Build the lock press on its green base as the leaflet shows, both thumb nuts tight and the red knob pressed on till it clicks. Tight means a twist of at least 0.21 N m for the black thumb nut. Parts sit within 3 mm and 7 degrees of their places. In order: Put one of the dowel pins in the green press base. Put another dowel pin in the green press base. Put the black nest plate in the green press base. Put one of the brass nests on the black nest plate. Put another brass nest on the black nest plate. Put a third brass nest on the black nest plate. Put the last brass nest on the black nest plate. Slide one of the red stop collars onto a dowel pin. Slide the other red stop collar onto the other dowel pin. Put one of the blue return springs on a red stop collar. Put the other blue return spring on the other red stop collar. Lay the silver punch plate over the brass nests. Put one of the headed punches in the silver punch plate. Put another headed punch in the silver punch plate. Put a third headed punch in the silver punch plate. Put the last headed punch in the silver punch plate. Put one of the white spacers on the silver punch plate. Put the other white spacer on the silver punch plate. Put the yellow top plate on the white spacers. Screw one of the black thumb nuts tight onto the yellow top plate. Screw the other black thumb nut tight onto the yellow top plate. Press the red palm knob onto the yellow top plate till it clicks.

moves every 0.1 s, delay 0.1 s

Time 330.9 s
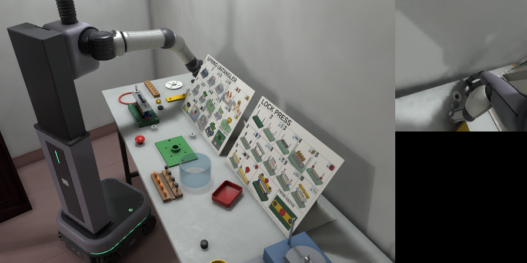C535 R513722660509599512581500442021t513516591i513563592m506537562r492534555e462632616

R499501500
hold
hold
hold
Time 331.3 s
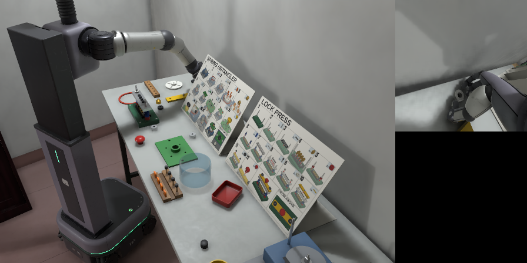C535 R513723660509599513581500442021t513516591i513563592m506537562r492534555e462632617

hold
R499501500
R499502500
R499503500
R499503500
R499499500
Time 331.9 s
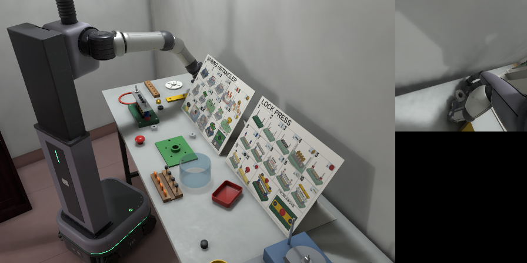C535 R514724660509599513581500442021t513516590i514563592m506537562r492534555e462633617

hold
Rt501500500
hold
hold
